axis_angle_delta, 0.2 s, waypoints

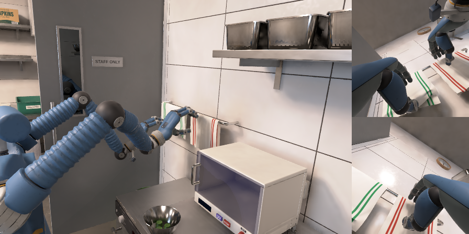R 936 -27 491, 98 3 -18, 18 1 98, 70, tips 26 27 198, 37 123 200, 7 123 199, -22 123 193. L 895 200 381, 99 -14 -3, -3 0 -100, 70, tips 27 -27 198, 37 -123 200, 7 -123 200, -22 -123 194. Camera 89 -1157 859, 54 81 -23, 84 -54 4

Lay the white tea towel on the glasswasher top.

right position: 2.0 -4.6 2.4; rotation: 0.21 -0.18 -0.96 1.6; gripper: 7.0; thumb: 0.0 0.0 0.0; index: 0.0 0.0 0.0; middle: 0.0 0.0 0.0; ring: 0.0 0.0 0.0
left position: 0.5 -4.2 -1.0; rotation: 0.00 -0.52 -0.85 5.3; gripper: 7.1; thumb: 0.0 0.1 0.0; index: 0.0 0.0 0.0; middle: 0.0 0.1 0.0; ring: 0.0 0.0 0.0
